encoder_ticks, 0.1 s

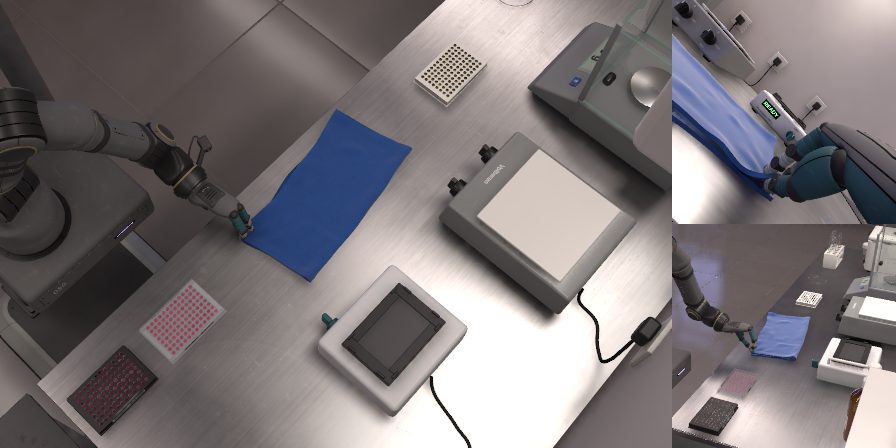R joints -14 18 47 142 67 -67 -31, 367 246 926, 50 2 -87, 86 4 50, 0, tips 14 32 106, 23 41 105, 3 38 106. Torso joints 533. Camera 862 -77 2295, -26 30 -92, 74 67 1
1884,2255,2586,3663,2808,1289,1694,0,14,32,106,23,41,105,3,38,106,533

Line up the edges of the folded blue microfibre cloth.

1888,2247,2588,3662,2817,1302,1683,0,14,51,98,17,31,101,4,33,103,533
